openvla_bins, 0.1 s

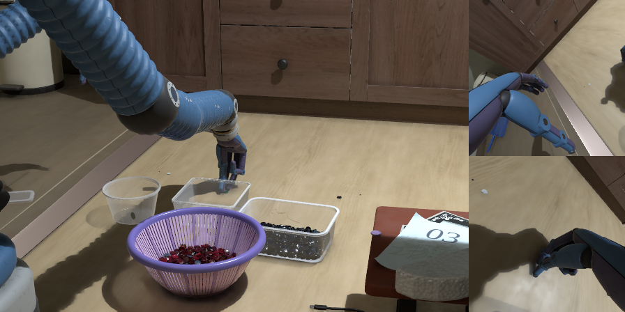R -26 77 2013, -10 98 16, 44 -10 89, 7, tips 14 24 144, 22 46 141, 7 47 140, -9 32 71. L -346 -204 1935, 2 94 34, -28 33 -90, 116, tips 15 27 139, 23 -111 142, 6 -111 142, -11 -112 137. Camera 781, -2 -94 -35

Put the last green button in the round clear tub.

128 128 128 128 128 128 17 128 128 128 128 128 128 128 128 128 128 128 128 128 128 128 128 128 128 255 128 128 128 128 128 128 128 128 128 128 128 128
